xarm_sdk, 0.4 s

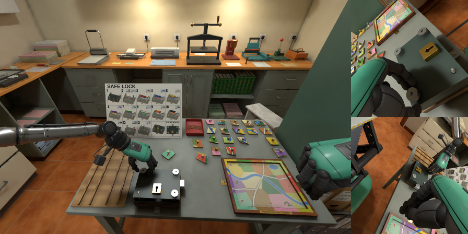R 296 -260 1082, 0 0 -100, -2 100 0, 0, tips 15 51 122, 23 47 124, 6 44 122, -10 41 62, -21 40 56. L 439 178 876, 0 1 -100, -6 100 1, 33, tips 15 -23 124, 24 -71 125, 6 -71 125, -10 -40 66, -21 -39 60. Base. Head 6 34. Camera 111 10 1396, 80 9 -60, 11 -99 -1
right.set_servo_cartesian([296.2, -260.0, 1082.1, -179.9, -0.1, -178.6])
right.set_gripper_position(0)
right.move_thumb(15.2, 50.7, 121.9)
right.move_index(23.0, 46.5, 124.5)
right.move_middle(5.5, 44.1, 122.4)
right.move_ring(-9.8, 40.8, 62.1)
right.move_little(-21.3, 39.7, 56.2)
left.set_servo_cartesian([439.2, 177.6, 875.8, 179.7, -0.1, -176.4])
left.set_gripper_position(296)
left.move_thumb(14.9, -22.6, 124.3)
left.move_index(23.8, -70.9, 125.4)
left.move_middle(6.3, -71.2, 125.1)
left.move_ring(-10.1, -40.3, 66.0)
left.move_little(-21.2, -38.9, 59.7)
base.move(0.0, 0.0, 0.0)
head.move(6.3, 33.9)

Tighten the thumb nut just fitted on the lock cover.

right.set_servo_cartesian([296.2, -260.2, 1082.0, -179.9, 0.0, -178.6])
right.move_thumb(15.6, 52.2, 121.3)
right.move_index(22.3, 46.0, 123.8)
right.move_middle(5.6, 46.6, 122.9)
right.move_ring(-9.8, 40.8, 63.1)
right.move_little(-20.6, 39.7, 57.1)
left.set_servo_cartesian([438.5, 176.2, 876.6, 179.9, 0.1, -147.8])
left.set_gripper_position(298)
left.move_thumb(15.0, -22.5, 124.3)
left.move_index(23.8, -71.1, 125.4)
left.move_middle(6.3, -71.3, 125.2)
left.move_little(-21.1, -38.9, 59.7)
base.move(-0.1, 0.0, 0.0)
